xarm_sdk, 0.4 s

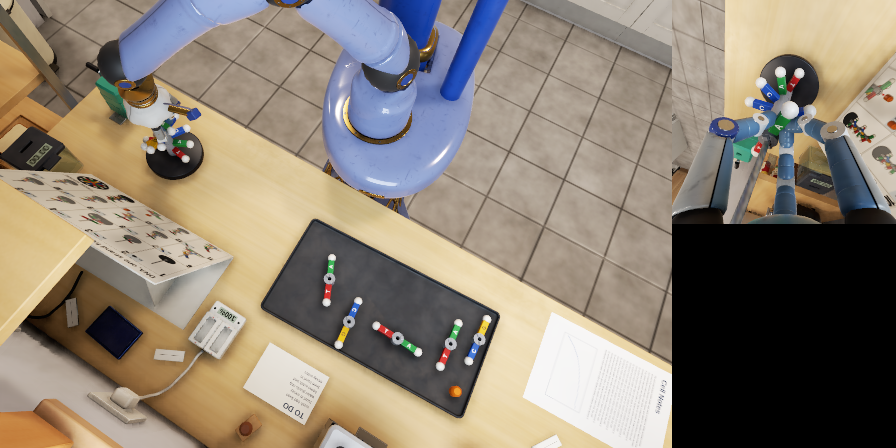R 242 -445 164, -18 -16 -97, 90 -42 -10, 7, tips 0 -18 146, 6 6 143, -5 6 143. Base. Camera 677 28 961, -38 -5 -92, -28 96 6
arm.set_servo_cartesian([242.1, -444.6, 163.8, -174.3, 12.4, 66.5])
arm.set_gripper_position(43)
arm.move_thumb(0.0, -18.1, 145.8)
arm.move_index(6.0, 6.2, 142.9)
arm.move_middle(-4.9, 6.5, 143.4)
base.move(0.0, 0.0, 0.0)

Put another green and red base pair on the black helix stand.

arm.set_servo_cartesian([242.4, -444.4, 146.1, -174.5, 12.5, 66.5])
arm.set_gripper_position(0)
arm.move_thumb(0.0, -4.0, 139.8)
arm.move_index(-4.0, -1.9, 135.8)
arm.move_middle(6.1, -3.5, 135.4)
base.move(0.1, 0.1, 0.0)
